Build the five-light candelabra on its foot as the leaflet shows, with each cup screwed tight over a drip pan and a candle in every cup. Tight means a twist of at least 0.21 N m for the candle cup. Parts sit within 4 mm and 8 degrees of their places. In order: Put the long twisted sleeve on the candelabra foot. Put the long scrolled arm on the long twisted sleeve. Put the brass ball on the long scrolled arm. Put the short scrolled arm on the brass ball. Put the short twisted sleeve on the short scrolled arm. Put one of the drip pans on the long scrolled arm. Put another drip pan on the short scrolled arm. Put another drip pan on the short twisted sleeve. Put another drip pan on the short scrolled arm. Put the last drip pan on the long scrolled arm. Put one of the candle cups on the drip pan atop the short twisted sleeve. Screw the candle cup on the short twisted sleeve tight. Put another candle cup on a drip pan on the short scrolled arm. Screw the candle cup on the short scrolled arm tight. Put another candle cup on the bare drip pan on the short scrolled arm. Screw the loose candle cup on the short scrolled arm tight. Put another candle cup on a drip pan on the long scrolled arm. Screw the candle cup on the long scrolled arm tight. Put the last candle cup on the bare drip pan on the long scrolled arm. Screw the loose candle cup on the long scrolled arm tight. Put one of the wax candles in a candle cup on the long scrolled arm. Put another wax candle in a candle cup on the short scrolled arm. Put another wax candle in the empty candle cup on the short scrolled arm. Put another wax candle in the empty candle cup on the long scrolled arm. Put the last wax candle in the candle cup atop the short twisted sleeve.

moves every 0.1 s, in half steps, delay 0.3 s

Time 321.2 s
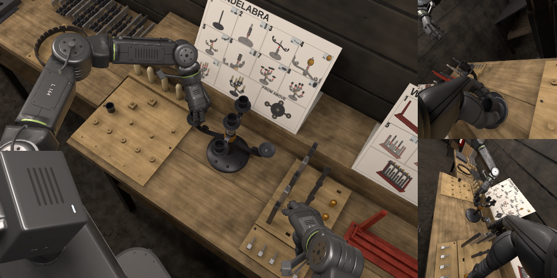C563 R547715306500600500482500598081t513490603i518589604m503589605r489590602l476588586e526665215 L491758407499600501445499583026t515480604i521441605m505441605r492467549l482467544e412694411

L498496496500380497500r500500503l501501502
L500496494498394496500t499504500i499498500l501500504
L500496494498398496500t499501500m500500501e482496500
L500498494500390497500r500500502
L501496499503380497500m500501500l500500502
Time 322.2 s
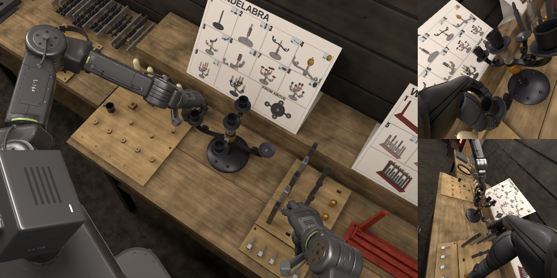C563 R546715306500600500482500598081t513490603i518589604m503589605r489590602l476588586e526664215 L490757407499600499426498432035t513484604i520437605m505438605r492467555l482467550e404690412

L497496500503460503500t500496500m500501500
Lt500499500i500501500m500502499
L494498500501496501500t501487496i499506498m500508496r500500498l500500499
Lt502476491i498512496m500513494l500500498
Lt502473490i498513496m499514495r500500497
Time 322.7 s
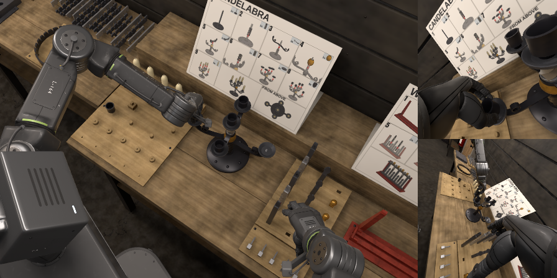C563 R547715306500600500482500598081t513490603i518589604m503589605r489590602l476588586e526665215 L491757407500600500474500403026t513480605i520442606m505441606r492466555l482467550e418686410

L497498500500514500500t502472489i498514496m499514495l501500498e499486499
L497498500500556500500i498515495r500500498l501500498
L496498499499598501500t502470488i498516495m500516494r500500498e427482510
L494498500499624501500t502471488i498515495m500515494r500500498l500500498
L496498499499632499500t502473490i498514496m500514495r500500498e408506507
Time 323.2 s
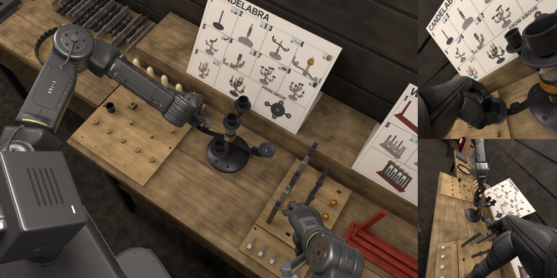C563 R547715306499600500482499598081t513490603i518589604m503589605r489590602l476588586e526664215 L491757407500600500457500410022t513478604i520444605m504443605r492466552l483467547e416685410

L494500500499626499500t501475491i498513496m501513495r500500498l500500498e428510503
L494500500499618499500t501476491r500500498
L496500502499610499500t500478492i499513496m500512496l500499499e479502500
L499498501500604497500t500479493i499512497r499499499l500499499
L499498501498600496500m500512496
